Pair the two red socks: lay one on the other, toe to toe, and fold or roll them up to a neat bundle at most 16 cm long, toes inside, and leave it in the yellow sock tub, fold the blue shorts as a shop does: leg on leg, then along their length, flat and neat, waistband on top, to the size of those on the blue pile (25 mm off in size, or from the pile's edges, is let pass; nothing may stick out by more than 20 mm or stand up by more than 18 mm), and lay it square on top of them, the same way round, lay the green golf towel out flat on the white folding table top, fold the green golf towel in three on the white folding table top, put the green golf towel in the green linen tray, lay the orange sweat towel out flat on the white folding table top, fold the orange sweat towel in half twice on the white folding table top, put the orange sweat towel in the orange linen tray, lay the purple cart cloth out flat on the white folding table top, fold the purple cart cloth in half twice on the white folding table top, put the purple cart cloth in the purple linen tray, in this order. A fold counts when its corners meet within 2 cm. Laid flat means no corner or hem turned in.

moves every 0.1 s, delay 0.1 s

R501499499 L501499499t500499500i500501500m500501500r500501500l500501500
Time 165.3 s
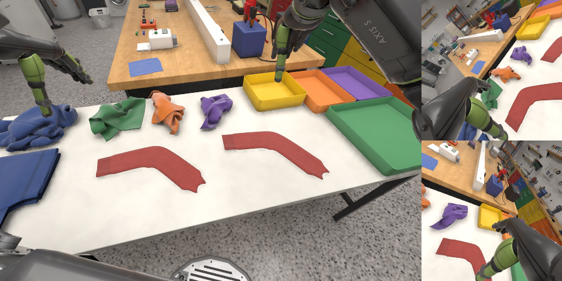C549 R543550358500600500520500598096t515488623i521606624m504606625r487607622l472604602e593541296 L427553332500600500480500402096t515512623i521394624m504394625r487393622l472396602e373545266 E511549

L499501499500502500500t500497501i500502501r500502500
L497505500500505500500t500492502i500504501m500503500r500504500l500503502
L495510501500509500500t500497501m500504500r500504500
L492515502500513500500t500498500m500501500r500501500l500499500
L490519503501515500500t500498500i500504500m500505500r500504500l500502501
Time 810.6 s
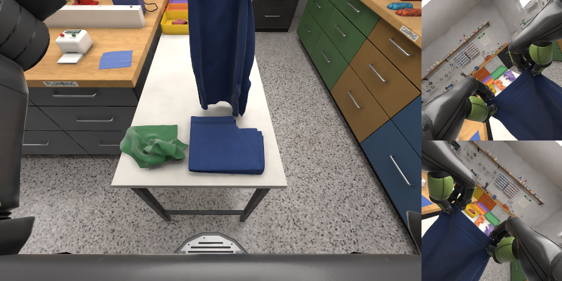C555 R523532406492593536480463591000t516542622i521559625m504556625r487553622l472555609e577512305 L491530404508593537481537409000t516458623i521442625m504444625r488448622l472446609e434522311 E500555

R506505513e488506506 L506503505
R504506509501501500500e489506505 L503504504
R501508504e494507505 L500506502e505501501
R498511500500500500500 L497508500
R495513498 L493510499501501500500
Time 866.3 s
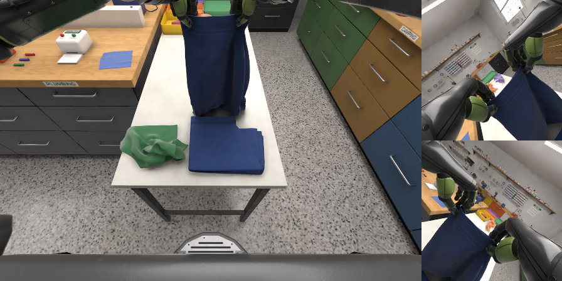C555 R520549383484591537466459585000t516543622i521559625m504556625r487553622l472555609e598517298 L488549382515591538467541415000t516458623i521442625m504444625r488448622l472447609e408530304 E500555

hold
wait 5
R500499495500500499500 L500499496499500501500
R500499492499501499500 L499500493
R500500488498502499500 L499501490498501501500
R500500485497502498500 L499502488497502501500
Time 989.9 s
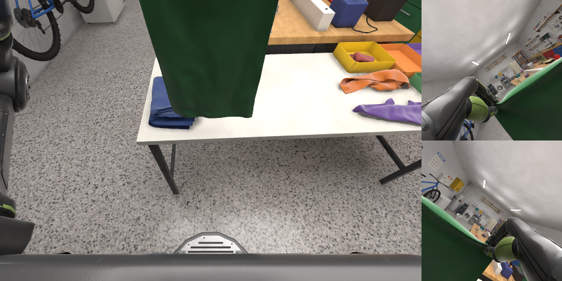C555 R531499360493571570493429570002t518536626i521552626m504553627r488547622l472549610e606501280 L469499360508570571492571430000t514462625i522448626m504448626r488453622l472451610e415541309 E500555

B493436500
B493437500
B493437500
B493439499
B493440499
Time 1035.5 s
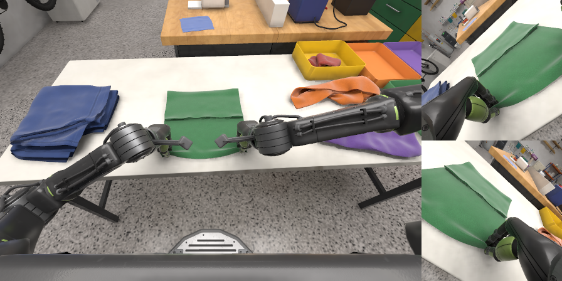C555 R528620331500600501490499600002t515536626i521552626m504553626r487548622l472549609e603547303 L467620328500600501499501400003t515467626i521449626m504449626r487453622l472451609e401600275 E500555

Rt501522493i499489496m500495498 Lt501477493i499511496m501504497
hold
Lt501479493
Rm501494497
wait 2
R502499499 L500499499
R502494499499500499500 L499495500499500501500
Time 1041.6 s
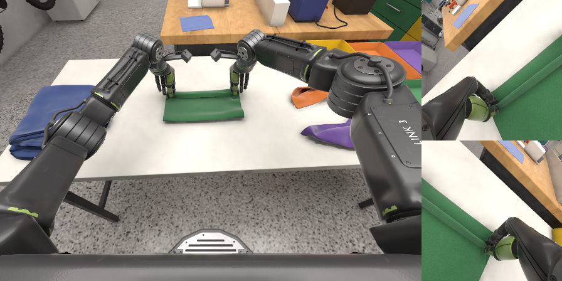C555 R526616394502598481490519598000t516537626i522551626m504553626r487547622l472549609e570550316 L463616391500598481499481402001t516465626i522449626m504449625r487453622l472451609e429577309 E500555

R500498501505501500500t499499498i499507500m500507500r500510500l499510500 L500498501504500500500t499499498i499493499m500492500r500488500l500490500
R501498502506501501500i499504499m500504500r500508500l500508500 L501498501506500500500t499500499i499495499m500494500r501494498l500490500
R501498503507500501500t499488499i499514499m500514500r500517501l500514500 L501498502507500500500t499511499i499485499m500485500r500487500l500487500
R500498502507500501500t499493499i500508499m500505500r500506500l500506500 L501497503508499500500t499507499i499491499m500493500r500493500l500493500
R499498502507500501500t500482499i500515500m500514500r500513500l500515500 L500497503508499500500t499514499i500486499m500487500r500489500l500488500e494502496
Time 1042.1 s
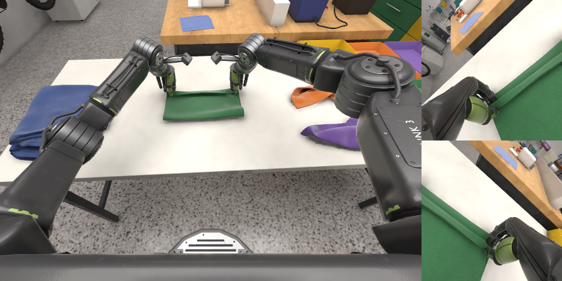C555 R526615396501600491491509599014t515532624i521561625m504562625r487561622l472562609e573549315 L463615393500600491499491400016t515468624i521437625m504437625r488441621l472438609e427579307 E500555

R499498502508500501500t500495500i500504500m500504500r500505500l501507500 L501497503507500499500t500505500i500496500m500496500r500492500l500493500
R499498502507500501500t500489500i500510500m500511500r500510500l500511500 L501498503507500499500t500510501i500491501m500490501r500490500l500488500
R500499501505500500500t500496501i500504500m500505500r500507500l501506500 L501499501506500500500i500495501m500494500r500490500
R500499500504500500500t500494500i500507500m500508500r500509500l500508500 L500498501504500500500t500507500i500494500m500493500r500491500l501492500
R500498500503500500500m500504500 L501498500503500500500
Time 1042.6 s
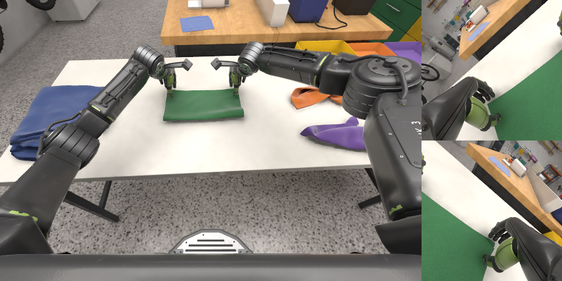C555 R526616398500600503491497600040t515519624i521574625m504574625r487573622l472575610e576549314 L464615395500600504500504400040t515481625i521425625m504425625r488426621l472424609e424582305 E500555

hold
L500499499l500499500
hold
hold
R499496500 L500496501
R500493501501500501500e498495501 L500493502
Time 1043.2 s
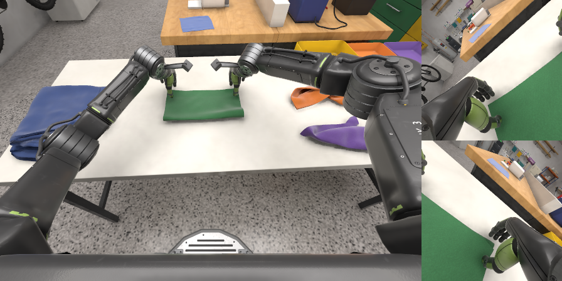C555 R526615398500600505491495599045t515517624i521577625m504577625r487578622l472579610e577549314 L464615396500600506500506400046t515484624i521423625m504423625r488422621l473420609e423583304 E500555

R500490502502500501500 L500490503501500500500
R500488503502500500500 L500488504502500500500
R500486504502500500500 L500486505502501500500
R500486505502500500500 L500485505502501500500
R500487504502500500500 L500486504502500500500
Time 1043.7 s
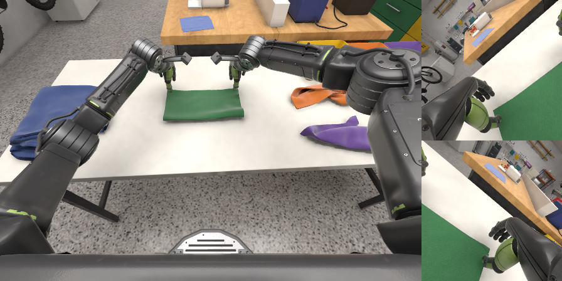C555 R525610401499600508491492599045t515517624i521577625m504577625r487578622l472579610e576546314 L463609398500600508499508400046t515484624i521423625m504423625r488422621l473420609e424580306 E500555

R499488503 L500488503
R500491502501499500500 L500492502501500499500
R500494501 L500494501
R501496500501500500500 L500497500501500500500
hold
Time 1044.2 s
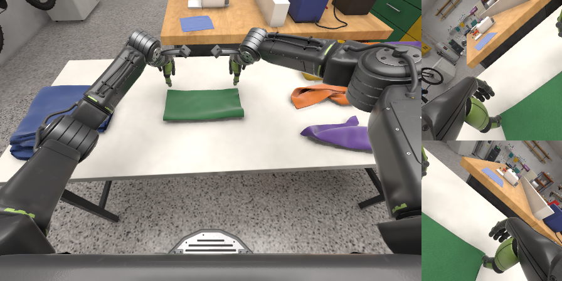C555 R525605403499600510490490599045t515517624i521577625m504577625r487578622l472579610e576545315 L463605400501600510499510400046t515484624i521423625m504423625r488422621l473420609e425578307 E500555

L500499499
hold
R500500498
R501501497502500501500
R502503495504500501500
R503506493505500500500
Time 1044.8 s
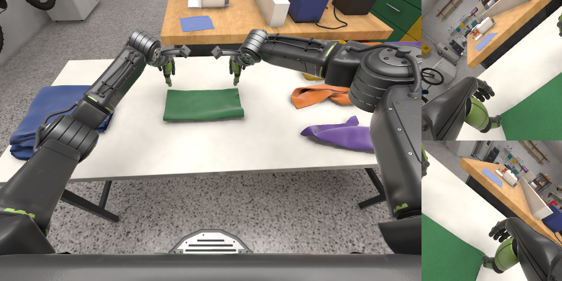C555 R525606402498599512490487599045t515517624i521577625m504577625r487578622l472579610e577545314 L463605401501599510499510401046t515484624i521423625m504423625r488422621l473420609e425578307 E500555

R502508492506500500500
R502509493505500501500
R502510495503500501500
R501511497e500505500
R499512498e496505501
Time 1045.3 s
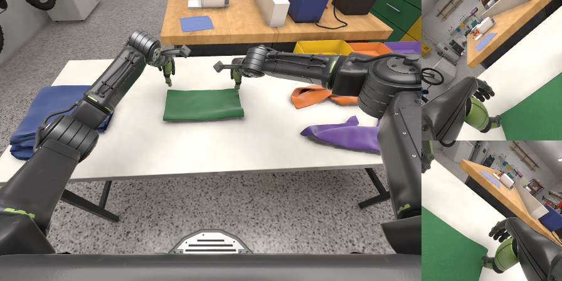C555 R526612400497598520491480597045t515517624i521577625m504577625r487578622l472579610e582547313 L463605401501599510499510401046t515484624i521423625m504423625r488422621l473420609e425578307 E500555

R499510500e495506501
R500508500
R500504500501500500500
R500505498
hold
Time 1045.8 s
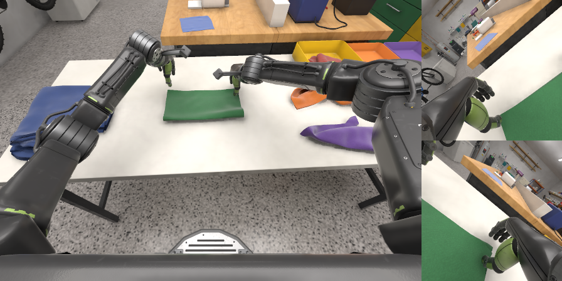C555 R526616400498598521491479597045t515517624i521577625m504577625r487578622l472579610e581550313 L463605401501599510499510401046t515484624i521423625m504423625r488422621l473420609e425578307 E500555

hold
Rt500499501
hold
Rt501499501
R501499500t501499500
R501499501
R500499502
R500499503
